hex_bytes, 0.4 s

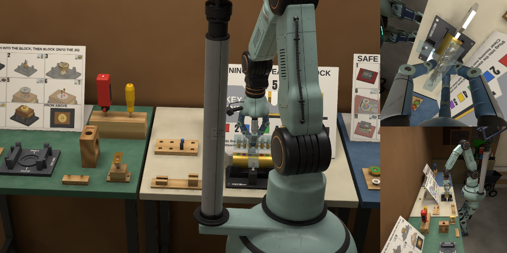R 201 1026 1590, 1 100 -6, 5 6 100, 17, tips 0 -24 147, 7 11 142, -7 11 142. Base. Camera 1163, 0 53 85, 100 -1 0

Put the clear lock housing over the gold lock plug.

80B80485C7FE80F7FAFD48008008008117FB802800800800800800800
